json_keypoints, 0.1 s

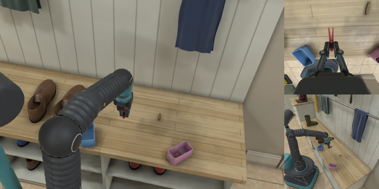R 437 261 114, 13 12 -98, 70 -71 1, 12. Camera -8 -450 1072, 42 57 -71, 83 -56 5
{"arm": {"points": [421.4, 247.2, 232.3, 425.8, 272.6, 114.1, 448.4, 249.7, 114.3]}}

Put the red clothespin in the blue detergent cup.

{"arm": {"points": [380.5, 251.9, 229.1, 383.9, 276.4, 111.0, 404.0, 259.5, 111.0]}}
